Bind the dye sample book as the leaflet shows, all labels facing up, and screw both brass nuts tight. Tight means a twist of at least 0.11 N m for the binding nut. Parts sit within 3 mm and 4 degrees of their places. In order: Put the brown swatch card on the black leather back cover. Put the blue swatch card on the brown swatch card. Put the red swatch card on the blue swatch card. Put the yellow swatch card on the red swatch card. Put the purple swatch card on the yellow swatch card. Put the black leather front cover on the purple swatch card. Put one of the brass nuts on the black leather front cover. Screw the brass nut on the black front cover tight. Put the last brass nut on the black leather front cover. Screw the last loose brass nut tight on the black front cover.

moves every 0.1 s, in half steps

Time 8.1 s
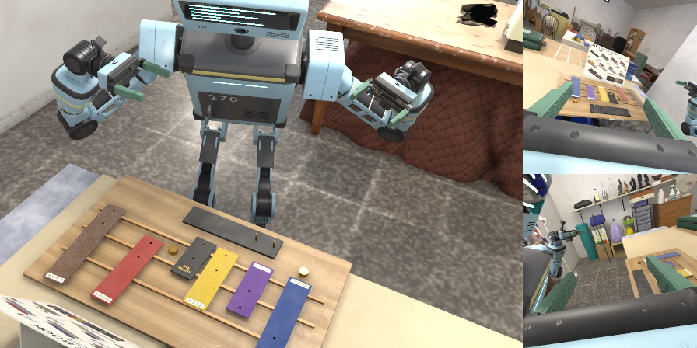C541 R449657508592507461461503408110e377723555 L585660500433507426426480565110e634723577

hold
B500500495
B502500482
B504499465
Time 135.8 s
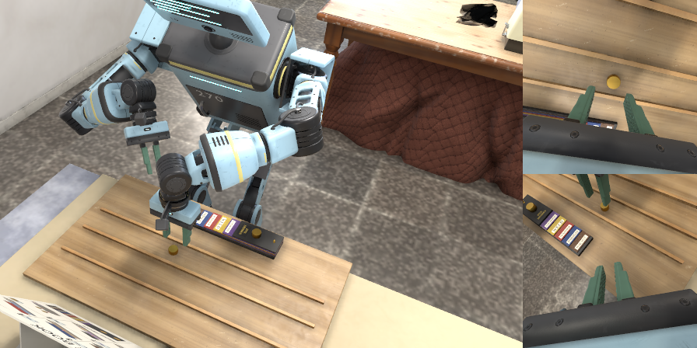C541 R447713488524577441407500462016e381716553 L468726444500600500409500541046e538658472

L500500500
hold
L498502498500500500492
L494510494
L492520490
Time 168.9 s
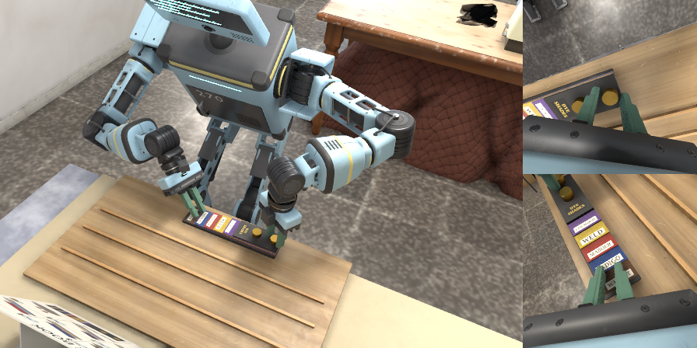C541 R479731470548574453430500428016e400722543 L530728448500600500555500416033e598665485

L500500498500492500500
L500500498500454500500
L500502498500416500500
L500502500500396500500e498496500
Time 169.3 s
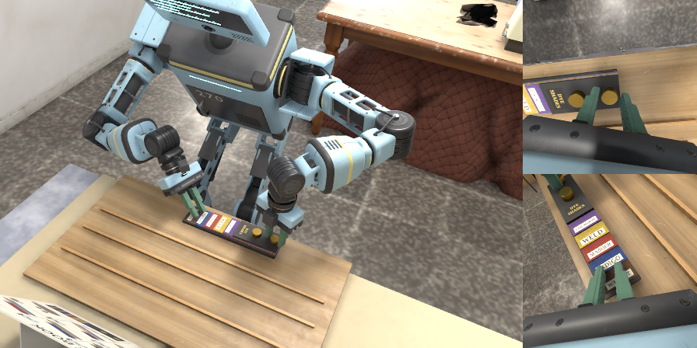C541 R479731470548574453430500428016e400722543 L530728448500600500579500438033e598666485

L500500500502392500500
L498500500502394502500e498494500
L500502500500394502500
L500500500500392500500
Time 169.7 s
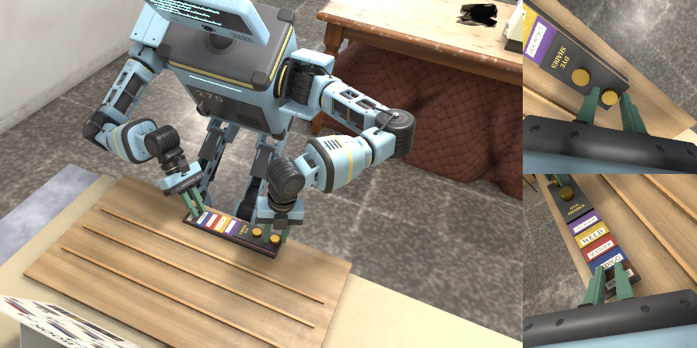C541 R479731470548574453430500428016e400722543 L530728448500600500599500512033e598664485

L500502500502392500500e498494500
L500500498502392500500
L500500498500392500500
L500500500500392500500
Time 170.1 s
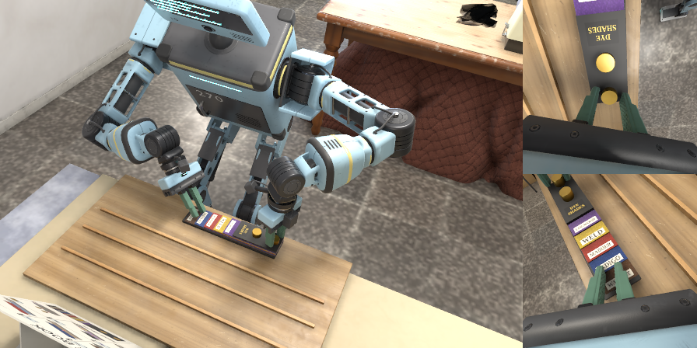C541 R479731470548574453430500428016e400722543 L530728448500600500560500580033e597664485

L500500500500394500500e498494500
L500500498500392500500
L500500498500392502500
L500502500502392502500e498496500
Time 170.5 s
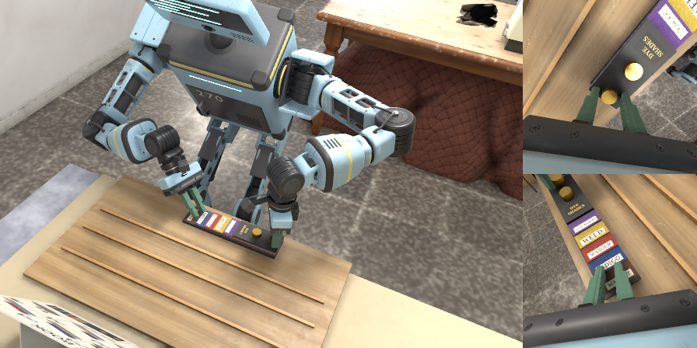C541 R479731470548574453430500428016e400722543 L530728448500600500494500600033e597663485

L500502500502392500500
L500500498500394500500
L500500498500392500500e498494500
L500500500502392500500
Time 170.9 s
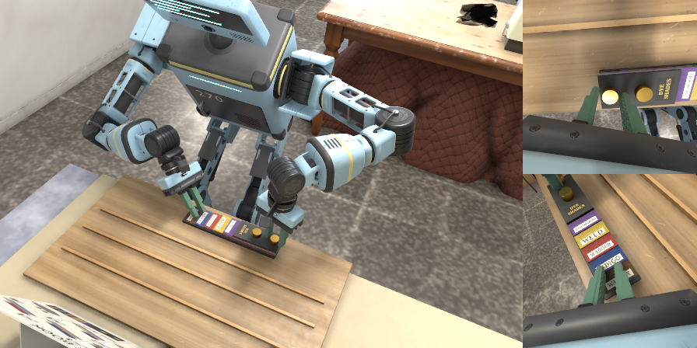C541 R479731470548574453430500428016e400722543 L530728448500600500418500558033e597662485

L500500500502392500500
L500502500500392500500
L500502500500394500500e498494500
L500502500500392500500
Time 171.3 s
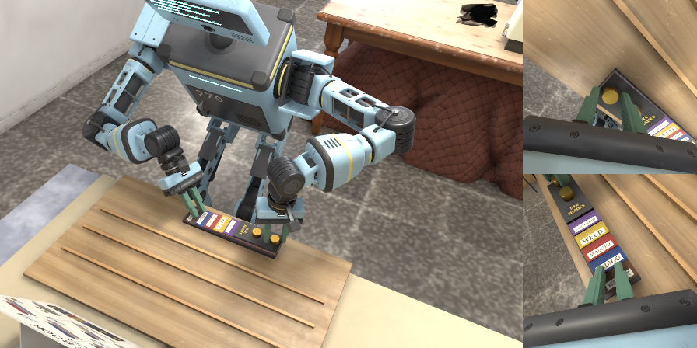C541 R479731470548574453430500428016e400722543 L530728448500600500402500482033e597662485

L500500498500392500500
L500502498502394500500e498494500
L500500498502392502500
L500500500500392500500
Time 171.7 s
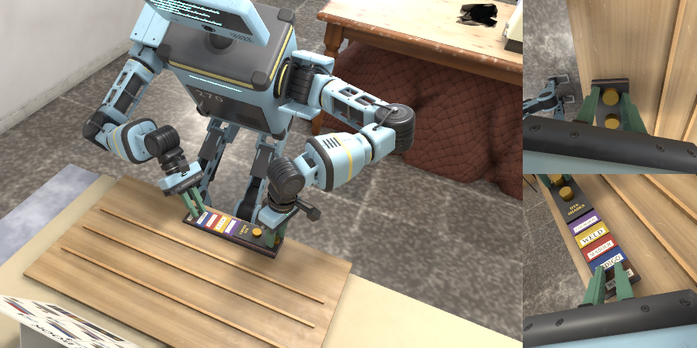C541 R479731470548574453430500428016e400722543 L530728448500600500444500417033e597661485

L500500500500394500500e498494500
L500500498502410500500
L500500498502428500500
L500502500500452500500
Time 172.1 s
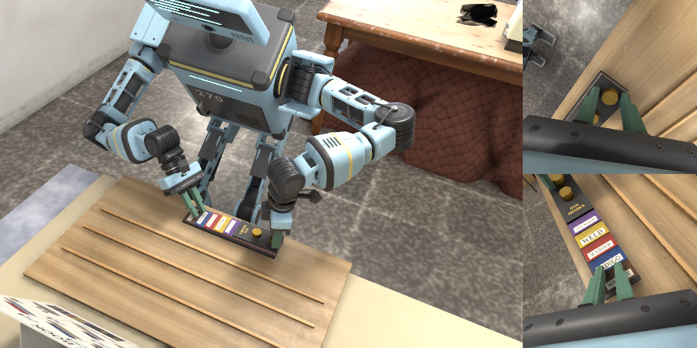C541 R479731470548574453430500428016e400722543 L530728448500600500508500400033e597660485

L498502500500472500500
L500500500500488500500
hold
hold
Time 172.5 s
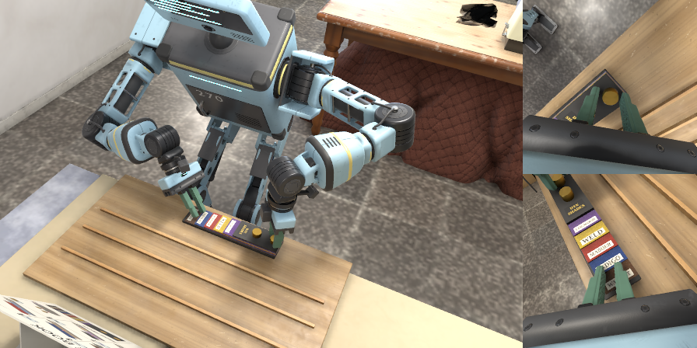C541 R479731470548574453430500428016e400722543 L530728448500600500521500402033e597660485

L500502498500500500467
hold
hold
hold
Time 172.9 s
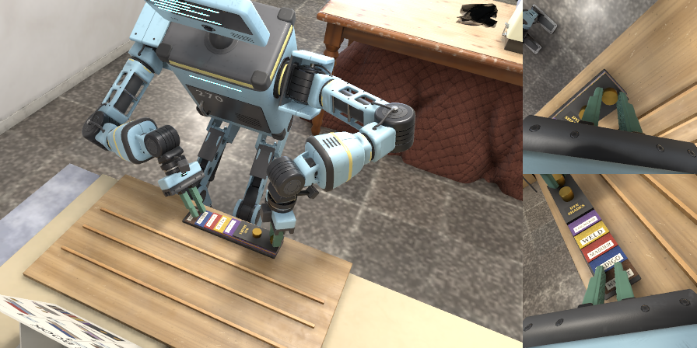C541 R479731470548574453430500428016e400722543 L530728448500600500521500402024e597660485

L500500500500508500500
L500500500500544500500e502496502
L500500500500584500500
L500500500500604500500
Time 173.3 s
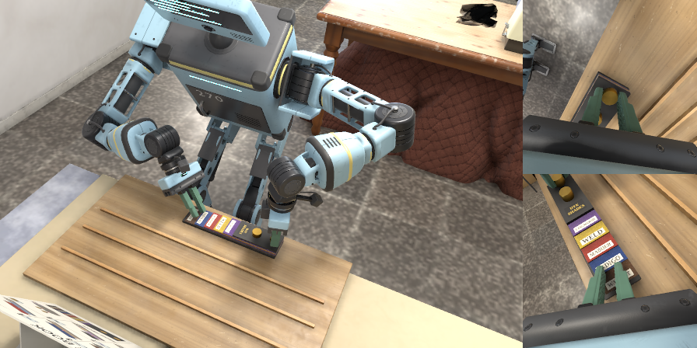C541 R479731470548574453430500428016e400722543 L530728448500600500480500402024e597660485

L500500500500608500500e500500500
L500500500500608500500
L498500500498606500500
L500500500498608500500
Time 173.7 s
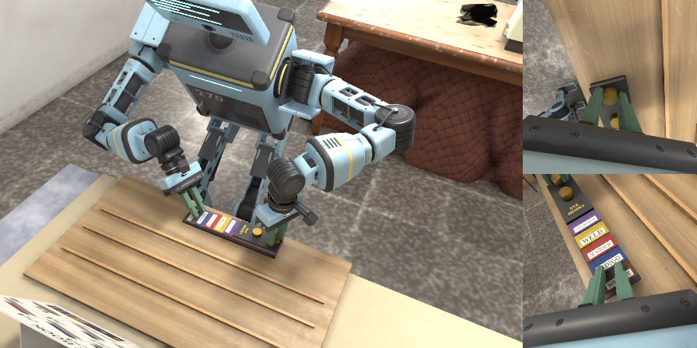C541 R479731470548574453430500428016e400722543 L530728448500600500416500446024e597661485

L500500500498608500500e500502500
L500500500500606500500
L500500500500606500500
L500500500500608500500e504502502
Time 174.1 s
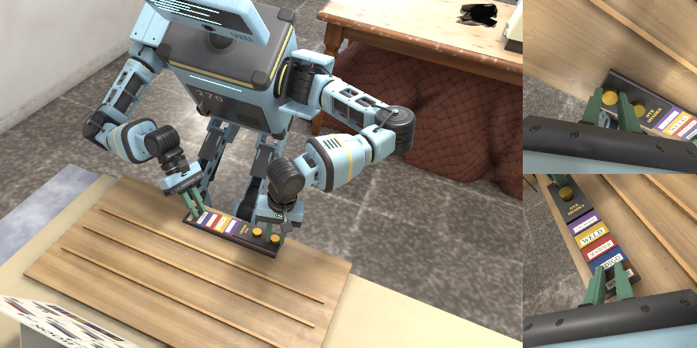C541 R479731470548574453430500428016e400722543 L530728448500600500401500513024e597662485

L500500500498608500500
L500500500498608500500
L500500500500608500500e500500500
L500500498500608500500
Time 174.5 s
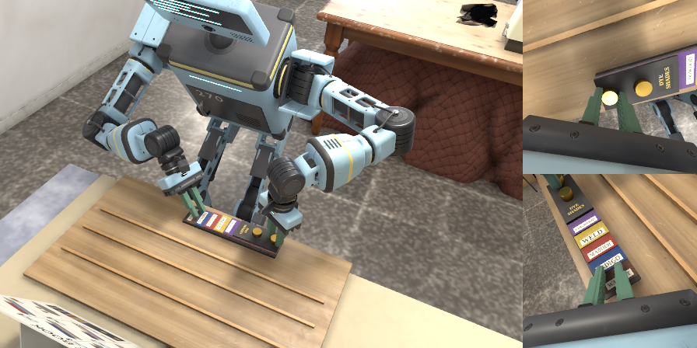C541 R479731470548574453430500428016e400722543 L530728448500600500448500586024e597663485

L500500498498608500500
L500500498498608500500
L500500498498606500500e500502500
L500500498498608500500
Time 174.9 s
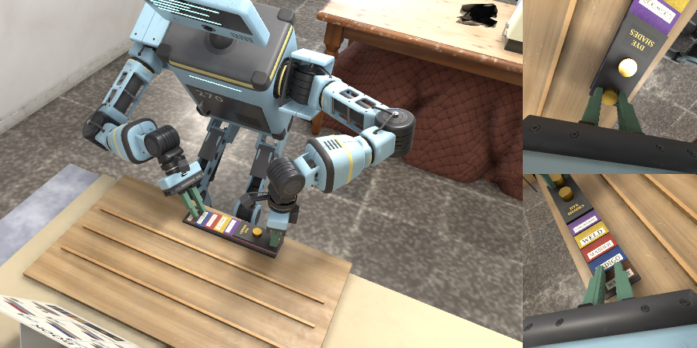C541 R479731470548574453430500428016e400722543 L530728448500600501525499597024e597664485

L500500498498608500500
L500500498498608500500e502496502
L500500498498608500500
L500500498498608500500
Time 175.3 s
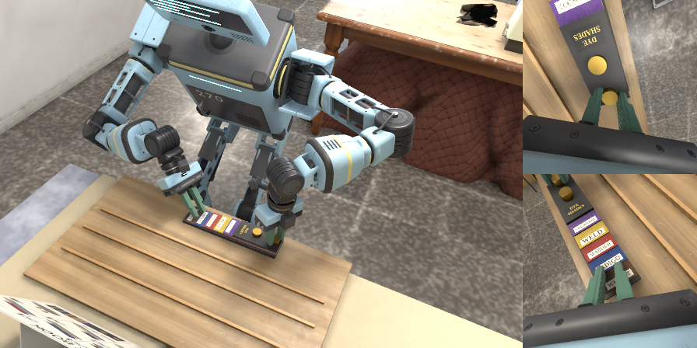C541 R479731470548574453430500428016e400722543 L530728448501600501587499549024e597664484

L500500498498606502500
L500500498498608502500e504504502
L500500498498608500500
L500500498500608500500e502496502
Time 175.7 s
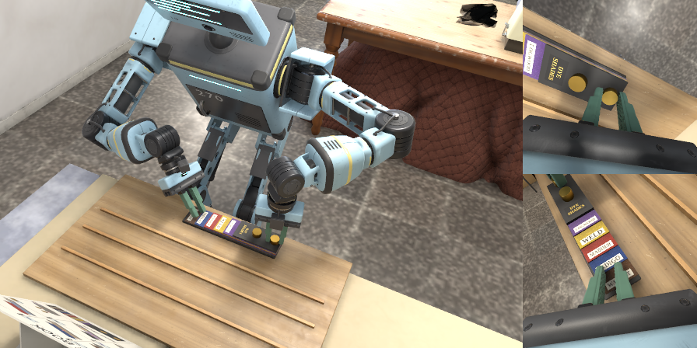C541 R479731470548574453430500428016e400722543 L530728448500600500598500482024e597665484

L500500500500604500500
L500500500500592500500
L500500500500572500500
L500500500500548500500
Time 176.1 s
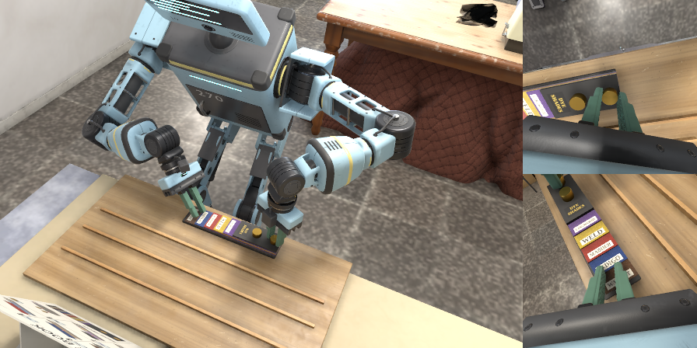C541 R479731470548574453430500429016e400722543 L530728448500600500566500425023e597665484

L500500500500530500500
hold
hold
L500500500500502500500
hold
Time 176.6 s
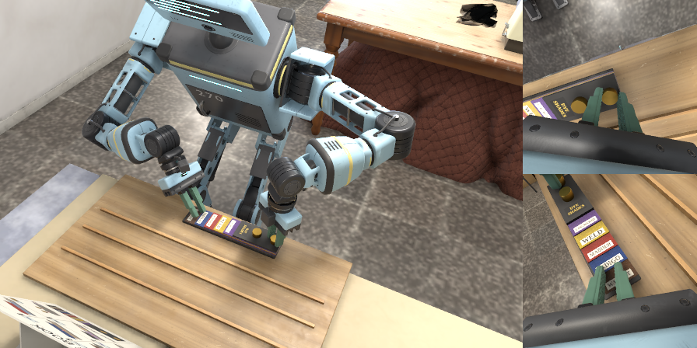C541 R479731470548574453430500429016e400722543 L530728448500600500556500417023e598666484

R500508500 L500500500500502500515
R500498500
R500486500 L500498500
R498466500 L500488500
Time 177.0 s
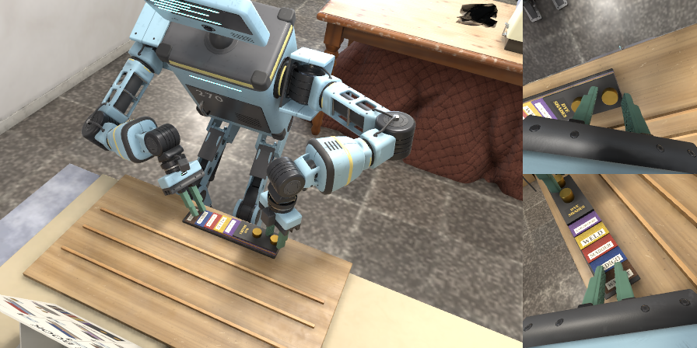C541 R479729470548574453430500429016e400721542 L530728448500600500556500417038e598666485

R494448500500504500540 L500474500
R486436504500512500540 L506458504500496500500
R476428508502518502540 L514446508500490500540e514478514
R460424512502522502540 L530438518500486500540
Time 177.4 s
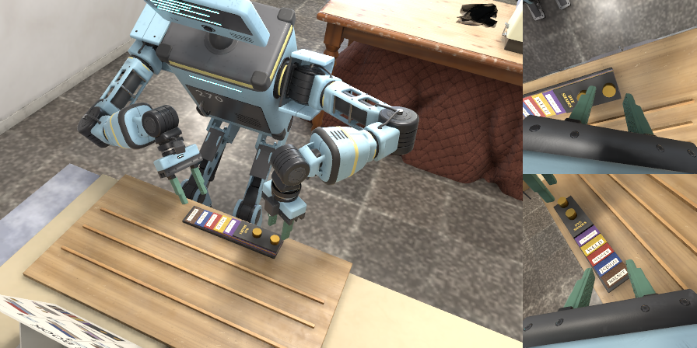C541 R475715471543575449423500436057e399715538 L532718449500600500559500420051e599663486

R448424516502524502540 L546434524500482500540
R442432520502524502540 L558430520500480500540
R446442522502522502531 L564430507500478500537
R450454518502518502500 L556432480502478500500
